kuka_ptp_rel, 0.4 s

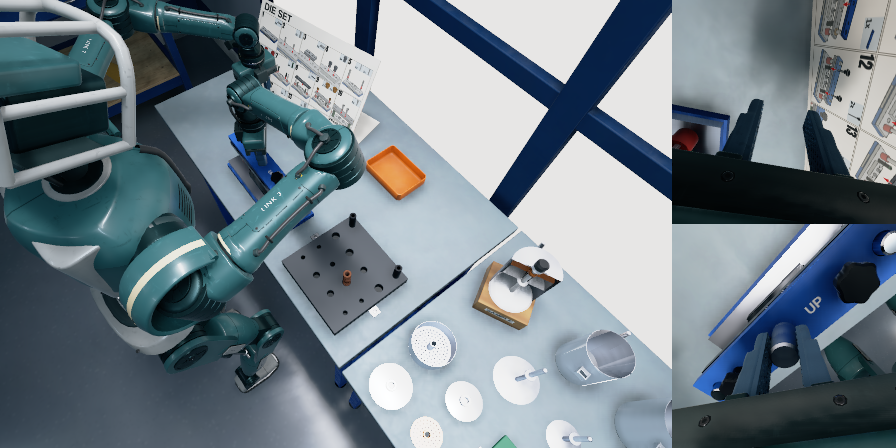R joints 105 5 -105 99 -77 75 129, 369 54 1008, 0 0 -100, -62 -78 0, 24. L joints 98 45 -109 86 97 -77 -57, 521 264 968, 0 0 -100, 99 -11 0, 40. Torso joints 440. Base. Camera 74 -529 1808, 33 34 -88, 73 -68 1

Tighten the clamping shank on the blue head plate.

R: PTP_REL {A1 1.87, A2 -0.78, A3 -1.93, A4 -0.39, A5 2.05, A6 -1.88, A7 32.46}
R: GRIP(0.0)
L: PTP_REL {A1 -0.02, A2 0.00, A3 0.01, A4 -0.09, A5 0.03, A6 0.00, A7 -0.10}
